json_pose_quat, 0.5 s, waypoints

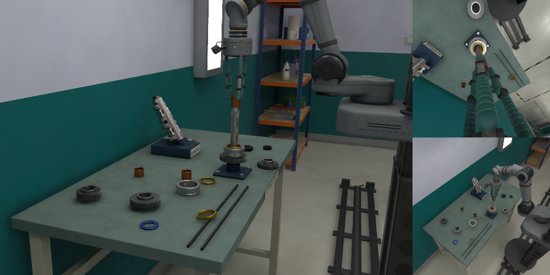R 509 52 297, -1 -1 -100, -100 -4 1, 33. Base. Camera 114 1466 516, 33 -91 -25, -94 -34 2
{"arm": {"position": [0.509, 0.052, 0.297], "rotation": [0.005, 0.721, -0.693, -0.001], "gripper": 0.033}, "base": [0.000, 0.000, 0.000]}

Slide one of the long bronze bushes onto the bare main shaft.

{"arm": {"position": [0.515, 0.055, 0.283], "rotation": [0.050, 0.719, -0.693, -0.013], "gripper": 0.023}, "base": [0.000, 0.001, 0.000]}
